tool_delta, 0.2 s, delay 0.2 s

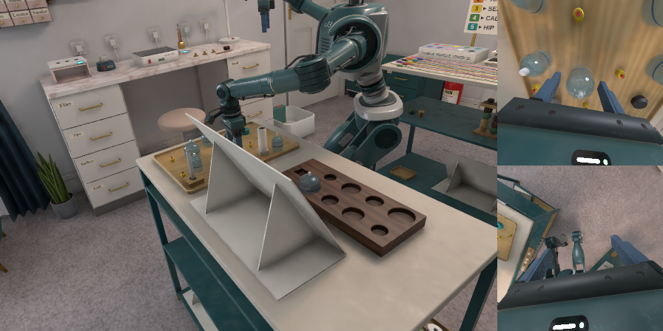R 61 221 1644, 0 100 0, 16 0 99, 110. L -94 523 1039, 0 100 0, -41 0 91, 70. Base. Camera 558, -4 50 87, 100 9 0

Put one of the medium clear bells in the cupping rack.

R500500500 L500500500500500500468 B500500500
